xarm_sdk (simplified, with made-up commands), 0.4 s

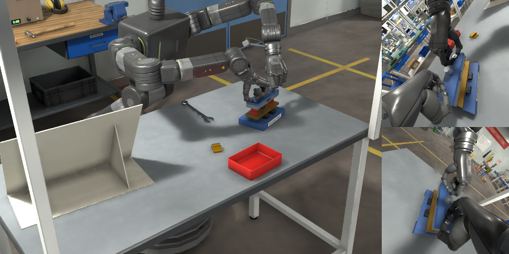R 563 -62 99, 0 -1 -100, 33 94 -1, 3, tips 20 34 106, 18 61 107, 7 43 66, -10 41 59, -21 40 53. L 565 63 99, 0 1 -100, -66 75 1, 3, tips 17 -34 106, 18 -60 108, 7 -44 65, -10 -41 57, -21 -41 52. Base. Camera 1408 -1533 909, -54 69 -47, 80 60 -4
right.set_servo_cartesian([563.5, -61.9, 99.5, -179.6, -0.1, 160.8])
right.set_gripper_position(30)
right.move_thumb(20.1, 33.6, 106.1)
right.move_index(18.0, 60.7, 107.1)
right.move_middle(6.5, 43.3, 65.9)
right.move_ring(-10.1, 40.6, 58.9)
right.move_little(-21.3, 40.2, 53.4)
left.set_servo_cartesian([564.8, 63.2, 98.9, 179.7, 0.2, -139.0])
left.set_gripper_position(25)
left.move_thumb(17.3, -33.9, 105.7)
left.move_index(18.1, -59.8, 107.6)
left.move_middle(6.7, -43.8, 64.7)
left.move_ring(-9.9, -40.6, 57.5)
left.move_little(-21.3, -40.8, 52.4)
base.move(0.0, 0.0, 0.0)

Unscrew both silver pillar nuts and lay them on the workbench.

right.set_servo_cartesian([565.6, -60.8, 98.3, -180.0, -0.1, 197.2])
right.set_gripper_position(0)
right.move_thumb(18.1, 44.1, 100.6)
right.move_index(20.1, 51.2, 102.1)
right.move_middle(6.6, 44.3, 63.5)
right.move_ring(-10.1, 42.2, 55.7)
right.move_little(-21.4, 41.3, 51.4)
left.set_servo_cartesian([563.9, 65.5, 97.6, 179.7, 0.2, -102.7])
left.set_gripper_position(0)
left.move_thumb(18.8, -40.9, 102.2)
left.move_index(19.3, -51.0, 103.5)
left.move_middle(6.7, -44.8, 63.2)
left.move_ring(-10.1, -41.8, 56.3)
left.move_little(-21.1, -41.3, 51.3)
base.move(0.1, 0.1, 0.0)
